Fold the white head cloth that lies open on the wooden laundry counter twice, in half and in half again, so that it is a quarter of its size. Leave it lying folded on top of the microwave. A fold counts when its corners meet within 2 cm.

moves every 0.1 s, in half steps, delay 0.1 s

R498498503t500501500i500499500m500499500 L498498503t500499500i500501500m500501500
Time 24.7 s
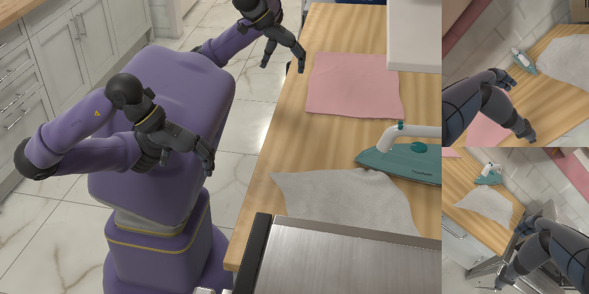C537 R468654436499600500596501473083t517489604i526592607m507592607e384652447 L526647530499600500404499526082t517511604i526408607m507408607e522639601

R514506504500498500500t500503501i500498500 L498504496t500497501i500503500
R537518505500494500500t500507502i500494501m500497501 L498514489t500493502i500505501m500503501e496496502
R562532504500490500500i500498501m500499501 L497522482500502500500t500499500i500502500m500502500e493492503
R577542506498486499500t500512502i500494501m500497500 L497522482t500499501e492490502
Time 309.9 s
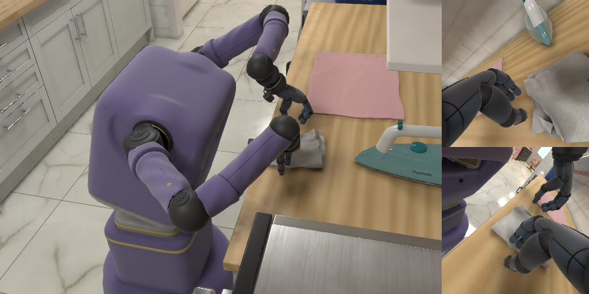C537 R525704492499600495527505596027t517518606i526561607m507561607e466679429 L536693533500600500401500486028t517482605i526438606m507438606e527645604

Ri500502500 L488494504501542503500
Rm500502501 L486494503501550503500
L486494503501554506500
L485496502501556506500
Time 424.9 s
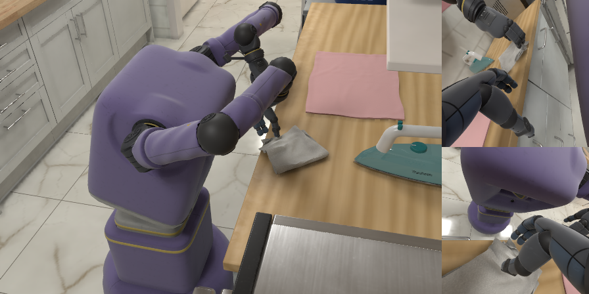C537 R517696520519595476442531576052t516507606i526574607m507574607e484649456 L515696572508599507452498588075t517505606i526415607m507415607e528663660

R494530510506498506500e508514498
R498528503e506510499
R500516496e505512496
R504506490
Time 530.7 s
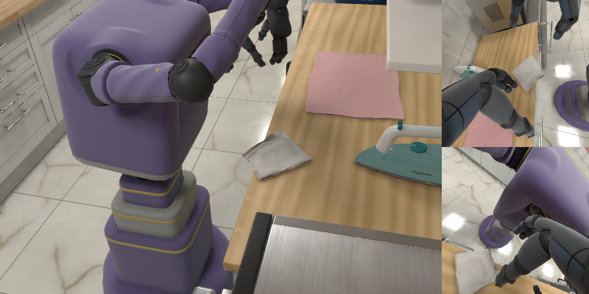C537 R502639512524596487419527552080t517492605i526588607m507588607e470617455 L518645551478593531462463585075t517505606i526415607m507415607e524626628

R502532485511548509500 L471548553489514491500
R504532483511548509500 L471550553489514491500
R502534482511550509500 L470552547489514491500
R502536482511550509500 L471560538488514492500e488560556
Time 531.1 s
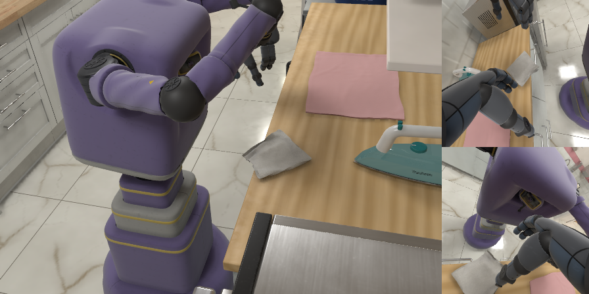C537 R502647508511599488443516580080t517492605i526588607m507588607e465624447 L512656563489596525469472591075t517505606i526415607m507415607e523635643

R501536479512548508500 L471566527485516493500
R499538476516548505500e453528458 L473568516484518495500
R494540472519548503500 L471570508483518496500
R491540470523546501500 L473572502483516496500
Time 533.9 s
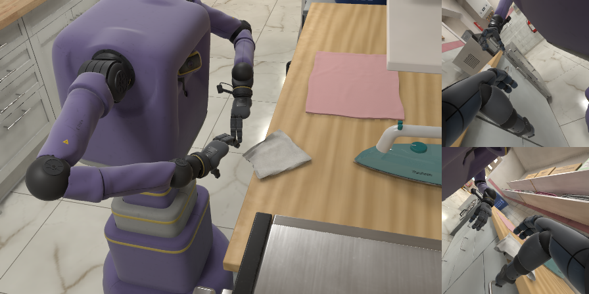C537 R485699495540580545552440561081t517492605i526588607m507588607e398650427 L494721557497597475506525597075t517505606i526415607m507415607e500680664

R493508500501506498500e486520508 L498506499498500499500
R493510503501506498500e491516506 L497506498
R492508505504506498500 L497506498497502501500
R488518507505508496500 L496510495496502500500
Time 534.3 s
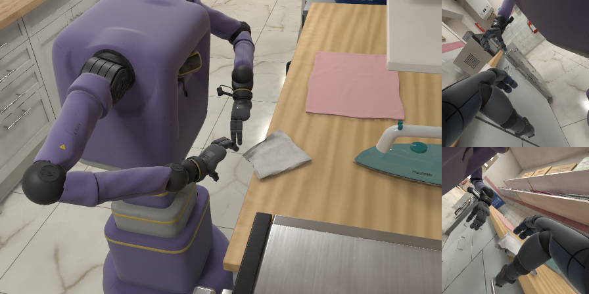C537 R484701495543579544554438557081t517492605i526588607m507588607e393655429 L494723556498597474507526596075t517505606i526415607m507415607e500681663

R481544514507518493500 L495526492493502500500
R477564521510528488500 L491538487490504501500
R477560521509528489500 L491536487490504501500
R482546517507522493500 L493530488493502500500
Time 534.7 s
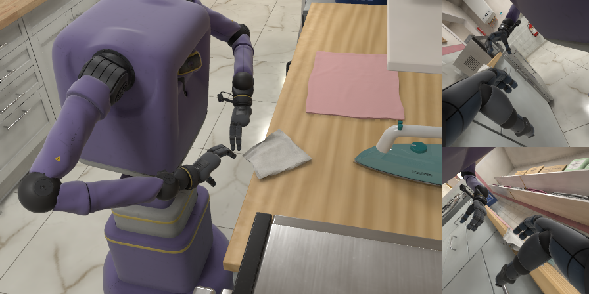C537 R480712498555573542557431544081t517492605i526588607m507588607e380674442 L493729554496595469509532594075t517505606i526415607m507415607e498684662

R491526511503512495500e465546551 L497518493496500500500
R495510504
hold
hold
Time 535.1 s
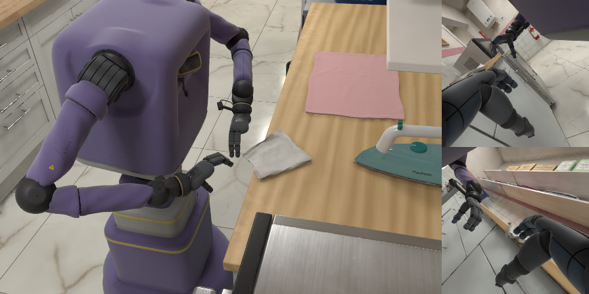C537 R479717500560570539559429538081t517492605i526588607m507588607e375680449 L492733552496594466509534594075t517505606i526415607m507415607e498686661

L498522489488500497500
L499548476474498496500
L499566464465496495500
L501574458460494491500
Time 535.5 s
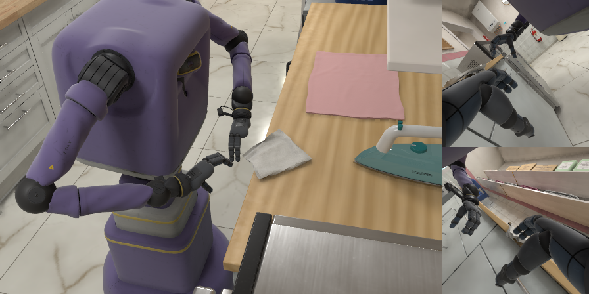C537 R479717500560570539559429538081t517492605i526588607m507588607e375680449 L493740548498589455509545589075t517505606i526415607m507415607e496689657

L502576456460494491500e507528429
L501574458459496493500e492538419
L498564463464498494500
L498556470470498495500
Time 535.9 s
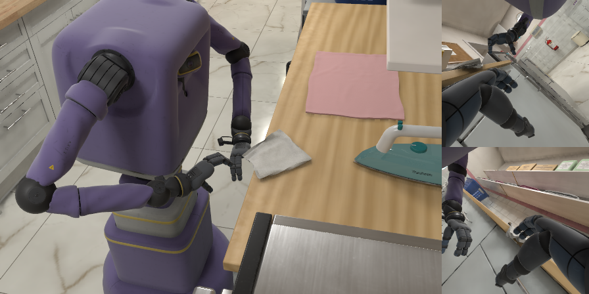C537 R479717500560570539559429538081t517492605i526588607m507588607e375680449 L494755539504574433508567574075t517505606i526415607m507415607e497695645

L501550472474496496500
L500544474477496495500
L500538478480496494500
L500524488486498496500
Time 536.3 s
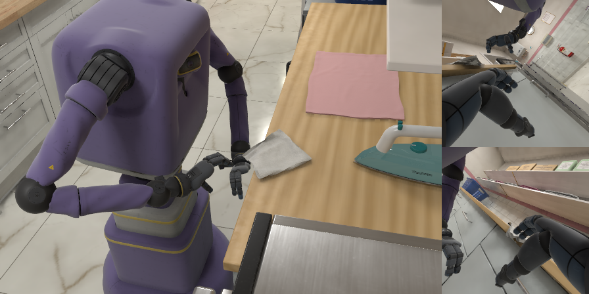C537 R479717500560570539559429538081t517492605i526588607m507588607e375680449 L494767531509557418510581557075t517505606i526415607m507415607e486705623

L500510496
hold
hold
hold
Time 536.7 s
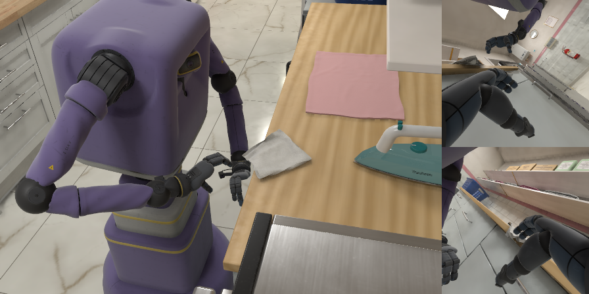C537 R479717500560570539559429538081t517492605i526588607m507588607e375680449 L494769530510553416511584554075t517505606i526415607m507415607e484706619

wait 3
L501496503
hold
hold
L499498502
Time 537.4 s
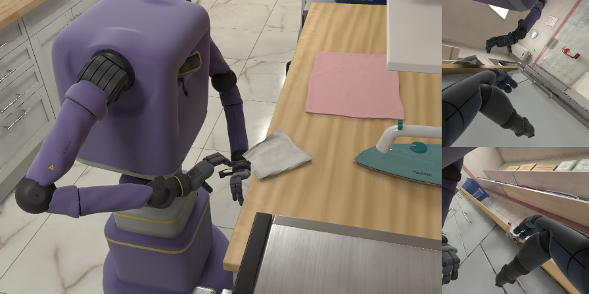C537 R479717500560570539559429538081t517492605i526588607m507588607e375680449 L494769530510553416510583554075t517505606i526415607m507415607e484706619

R500492500500498500500t500501501i500501500m500501500 L500496504
R504468493495488504500t500506501i500498500m500499500 L500484514506500502500
R511442486492478509500t500504501i500496500m500496500e554426423 L502470527513500501500
R517422480487470513500t500503500e575396412 L502458537518502502500
R521412478486464515500t500499500i500500499m500501500e583384422 L499452542521504501500
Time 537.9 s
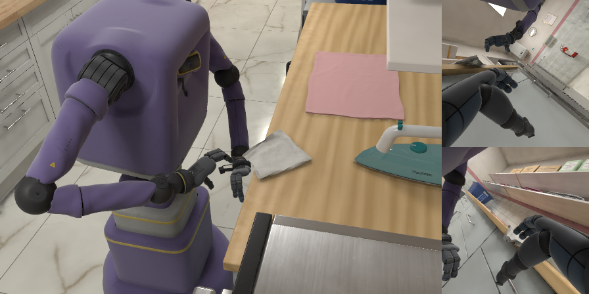C537 R480711498554573542557432545076t517495606i526587607m507587607e381672440 L494766533510558419510581558075t517505606i526415607m507415607e488704628

R521424485486470515500t500498500i500500499m500500499e571406448 L501458536519504500500
R520446491488480511500t500502500i500496500m500496500e550444473 L500468526513502501500
R518460495489488510500i500495500m500495500e534478488 L499474521511502502500
R518464495490490508500 L500476519509502501500
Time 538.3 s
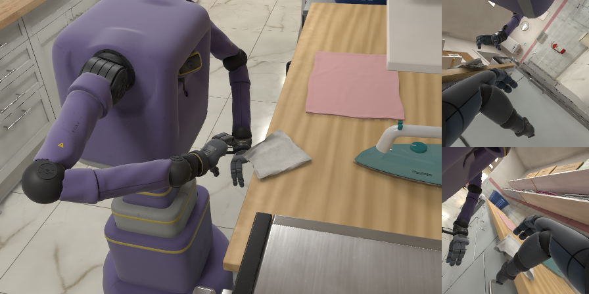C537 R485695494536583543552444565072t517497606i526584607m507584607e397651428 L495758541507569428510571569075t517505606i526415607m507415607e496696645

R518464497490490508500t500501500i500499500m500500499 L500478519509502501500
R523462498487490509500t500504501i500496500m500498500e532532502 L499474521509502501500
R535460501483494513500t500504500i500495500m500495500e552556507 L500468526513502501500
R546458503480496516500t500502499e577568513 L501466529516502501500
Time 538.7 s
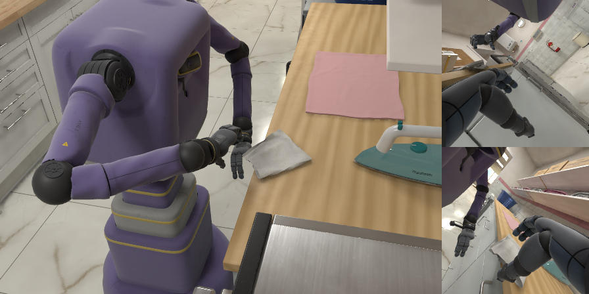C537 R489689493528588539550452572067t517499606i526581606m507581606e402654427 L495754545506574433511567574075t517505606i526415607m507415607e497693649

R551456506478498517500t500501499i500496500m500496500e599562520 L501462532516502501500
R558460513478512519500t500502499e608540521 L501452536521502501500
R564468519477528521500t500502500i500498500 L502440542525500502500
R559482523481540519500t500507501i500495500m500497500 L504434543527500503500
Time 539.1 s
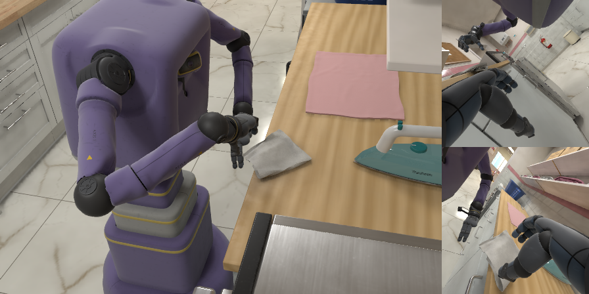C537 R501681493516596524556471578059t517502606i526576607m507576607e421666431 L495746552504582443512556582075t517505606i526415607m507415607e498686659

R546494525487548513500t500502500i500499500m500499500 L504432538526500504500
R539502525491550511500 L506428532524498503500
R537504524494550510500i500502500m500502500 L505428529524496503500e504468527
R535506523494552510500 L509426527524496503500e510464518
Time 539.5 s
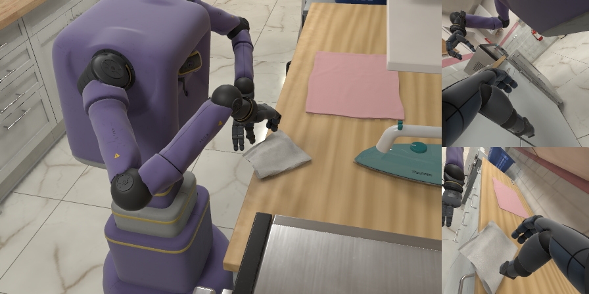C537 R513680498509599508584489553054t517505606i526574607m507574607e442668437 L496729562502593463510537592075t517505606i526415607m507415607e498676670

R532510520495552508500i500501500m500501500 L509426527524496503500e519458512
R525514521496552507500 L508426524524496503500
R520522520498552506500 L511428524523494505500
R517522518500550504500 L519428522521492504500
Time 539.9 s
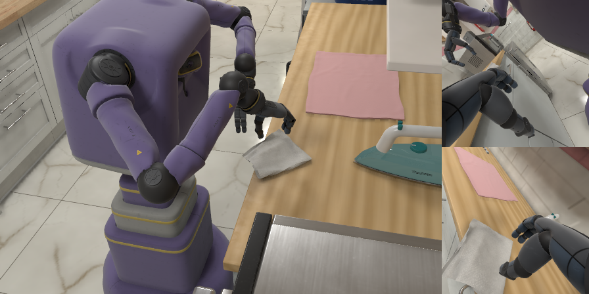C537 R520683503504600501598496518055t517505605i526575607m507575607e453671445 L499714568501598480506520598075t517505606i526415607m507415607e503667672

R513526517501550503500 L528430520522490502500
R511530519501552503500 L535436515522490502500
R511536516500550504500 L539442513521488501500
R509542513499542502500 L540448511519488500500
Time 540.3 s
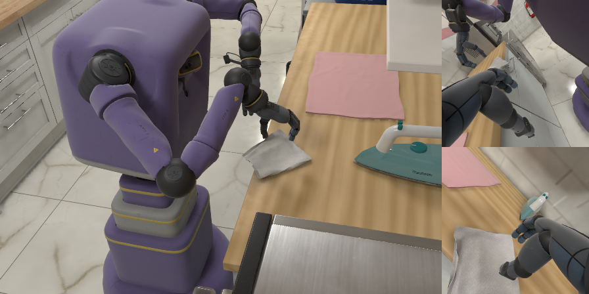C537 R523688506502600501599498484055t517505605i526575607m507575607e459675452 L504701572500600495500505600075t517505606i526415607m507415607e507659671

R504548509499534502500 L538454508516488501500
R501546506499524502500 L530464505513490501500
R500540500500516500500 L523474505509494501500
R498524499500508500500 L512484503506496499500
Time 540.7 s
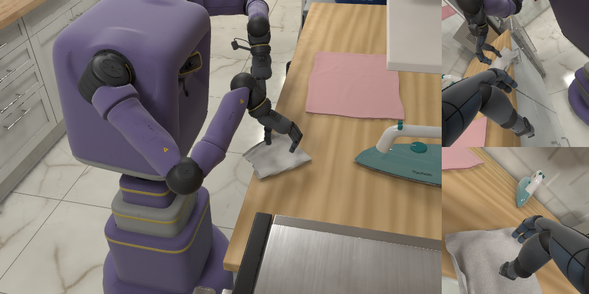C537 R524700508500600500590500457055t517505605i526575607m507575607e461682460 L513691575499600508491492599075t517505606i526415607m507415607e511652667

hold
R497498501 L498498499500500500500
hold
hold
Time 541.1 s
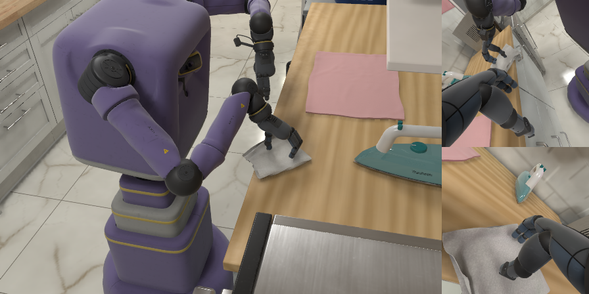C537 R524702508500600500589500455055t517505605i526575607m507575607e461682460 L515690575499600510489490599075t517505606i526415607m507415607e512652667

R497504501
R497512501
R498514499
R498512499
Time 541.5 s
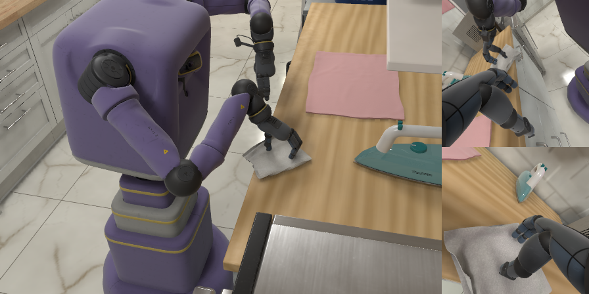C537 R524703508500600500589500455055t517505605i526575607m507575607e460683460 L515690575499600510489490599075t517505606i526415607m507415607e512652667

R498508499
R497508501
hold
R497506501 L498498499
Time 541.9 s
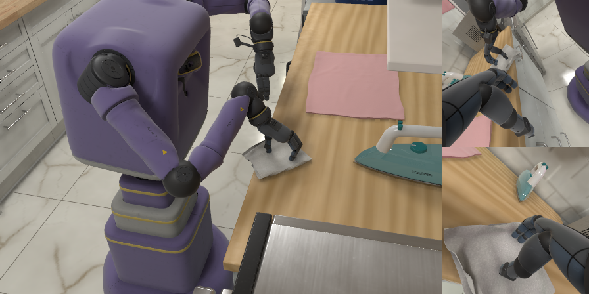C537 R525705508501600500589499455056t517504605i526575606m507575606e459683460 L514690575499600510489490599075t517505606i526415607m507415607e512652667

R502504508502490501500
R504504519500476500500t500501500
R506504525500470500500
R507502526500470500500
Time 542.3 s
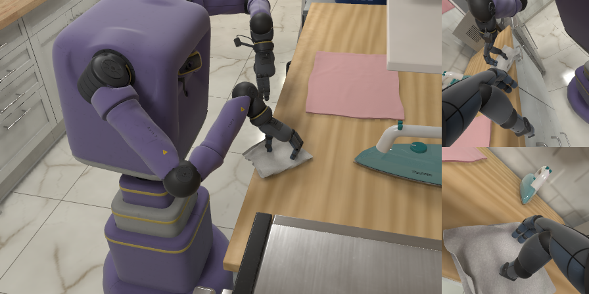C537 R525705510501600500593499462056t516504605i526575606m507575606e460683460 L515690575499600510489490599075t517505606i526415607m507415607e512652667

R507502526500470500500
R507502526500470500500t501501501
R507502526500470500500
R507502526500470500500t502502501
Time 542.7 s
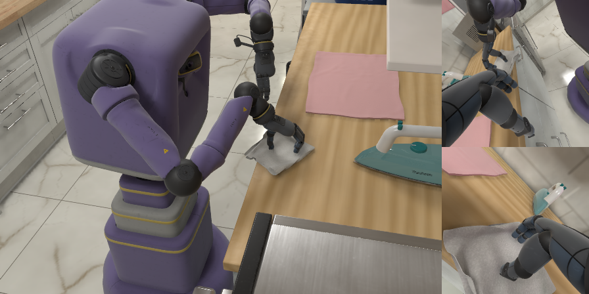C537 R528705515501600500599499484056t516504605i526575606m507575606e461682460 L515690575499600510489490599075t517505606i526415607m507415607e512652667

R507502526500470500500
R507502526500470500500t502500500
R507502526500470500500t501504500i500496500m500498500
R504502527500470500500t501508500i500493500m500496500
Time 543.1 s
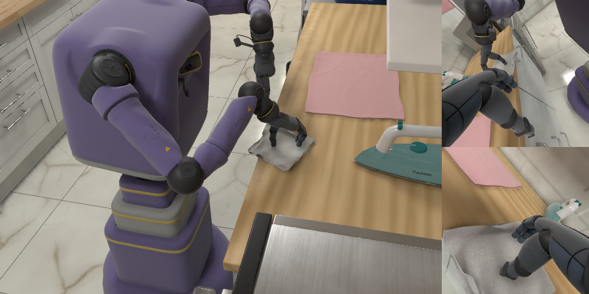C537 R530705521500600500600500508056t516504606i526575606m507575606e463680461 L515690575499600510489490599075t517505606i526415607m507415607e512652667

R506500528500470500500t501511500i500491499m500495500
R507502526500470500500t501508500
R504502517501480498500m500497500
Ri500496500m500498500
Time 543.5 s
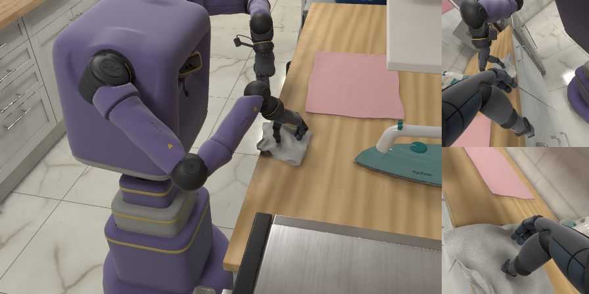C537 R532705526500600500596500529042t516511606i526569606m507569606e465679462 L515690575499600510489490599075t517505606i526415607m507415607e512652667

Ri500497500
Rm500499500
hold
R497496501t500501499
R496482500
R494464498502500497500
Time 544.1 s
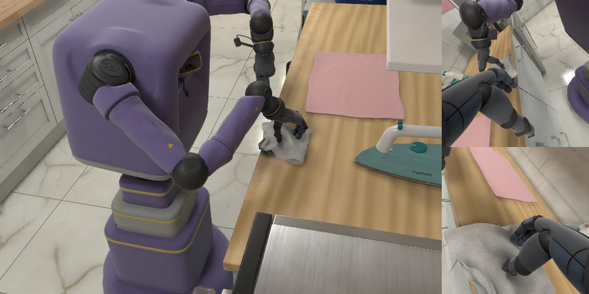C537 R532705527500600500595500530038t516512606i526566606m507566606e465679462 L515690575499600510489490599075t517505606i526415607m507415607e512652667

R487450494504504490500t500498501i500502501m500502501
R476446489505506482500t500497501i500503501m500504501
R462450481508510469500t500486500i500516500m500516500
R450460478509514460500t500486500i500515500m500515500
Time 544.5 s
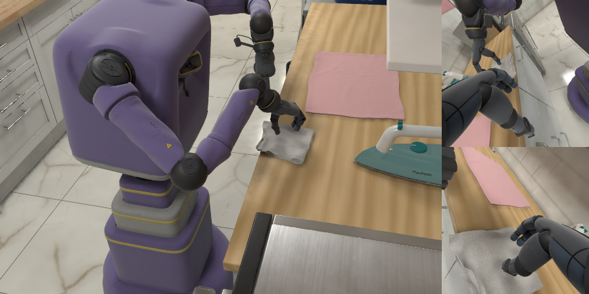C537 R529694525511599503596489527043t516511606i526569607m507569607e461678456 L515690575499600509489490599075t517505606i526415607m507415607e512652667

R442480480508516458500
R441500484506518457500
R441514488506520457500
R440518490505520458500
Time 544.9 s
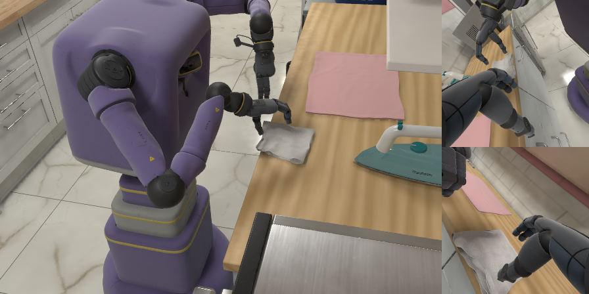C537 R517691521542591505590458514069t516497606i526582607m507582607e443687451 L514690575499600510489490599075t517505606i526415607m507415607e512652667

R442524491503518462500
R445530493504516464500e413538506
R449536498502516471500e424532511
R456540503500514478500
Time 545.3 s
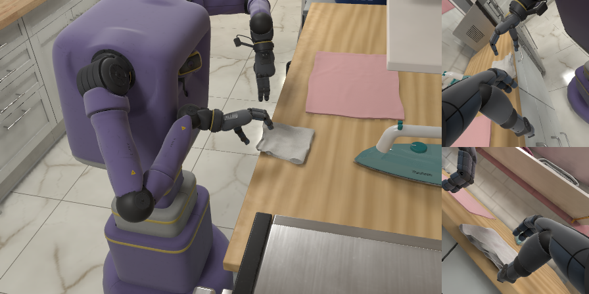C537 R506697520565576501576434501070t516497606i526582607m507582607e424696453 L514690575499600510489490599075t517505606i526415607m507415607e512652667

R458542502497514482500
R458542502497514482500
R463536502498512485500
R469530504499508487500
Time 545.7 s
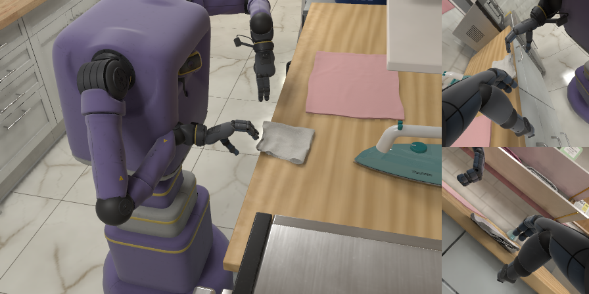C537 R497706520575566494566425494070t516497606i526582607m507582607e412701457 L514690575499600510489490599075t517505606i526415607m507415607e512652667

R482518503500506493500
hold
hold
hold
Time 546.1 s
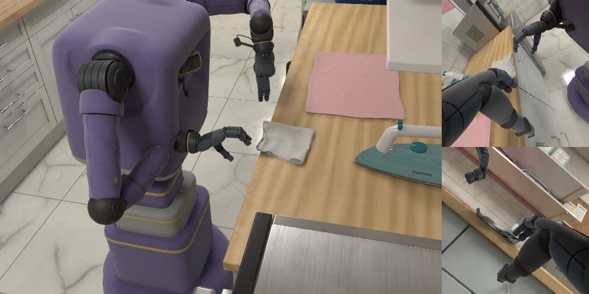C537 R494709521578562491562422492070t516497606i526582607m507582607e410702459 L514690575499600510489490599075t517505606i526415607m507415607e512652667

R497498501
L500496488503502499500
R500500500 L508494462504504500500
R502500497 L517490433509504501500
